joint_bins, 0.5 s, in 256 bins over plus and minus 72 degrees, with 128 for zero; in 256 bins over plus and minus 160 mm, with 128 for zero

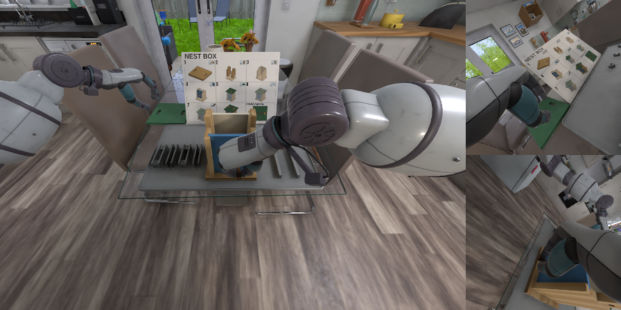R joints 113 51 -76 138 73 -60 -7, 542 -14 107, 31 -1 -95, 2 100 0, 0, tips 21 43 153, 24 71 155, 9 55 79. L joints 83 55 -30 97 80 -54 -13, 861 323 149, 31 -23 -92, -75 54 -39, 30, tips 22 -33 153, 30 -83 155, 5 -83 154. Torso joints 279. Base. Head 0 46. Camera 259 1 469, 69 0 -72, 0 -100 0

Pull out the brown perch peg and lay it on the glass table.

127 152 133 121 156 128 117 1 128 128 128 128 128 128 128 128 128 128 128 128 128 128 128 128 64 128 128 128 128 128 128 128 128 128 128 128 128 128 128 128
